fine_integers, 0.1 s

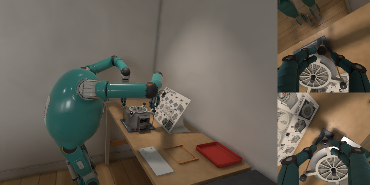R 519 -131 187, 1 0 -100, -86 -52 -1, 33, tips 0 -26 145, 12 25 146, -12 24 147. L 339 59 186, 1 0 -100, 53 85 0, 33, tips 0 26 145, 12 -25 146, -12 -25 146. Base. Camera -112 -1209 615, 40 88 -25, 92 -39 8
51944,-13097,18744,-27295,15433,-139,3311,0,-2573,14534,1152,2453,14626,-1151,2445,14669,33855,5937,18624,8679,30119,-49,3335,0,2582,14513,1151,-2464,14630,-1151,-2460,14643,0,0,0

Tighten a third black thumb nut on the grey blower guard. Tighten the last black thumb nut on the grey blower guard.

51842,-13172,17119,-26697,16435,-71,3295,0,-2611,14508,1152,2428,14623,-1151,2464,14665,33657,5725,17049,7613,30414,-39,3396,0,2679,14554,1151,-2475,14624,-1151,-2506,14636,-3,0,0
